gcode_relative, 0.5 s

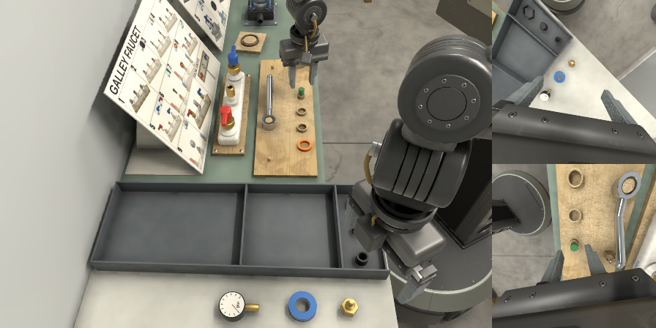R 402 -288 69, 0 0 -100, 97 -26 0, 40. L 602 250 239, 0 0 -100, 0 100 0, 110. Camera 838 406 761, -22 -58 -78, -90 42 -7

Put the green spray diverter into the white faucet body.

T1 G91 G1 X-0.2 Y0.3 Z-5.2
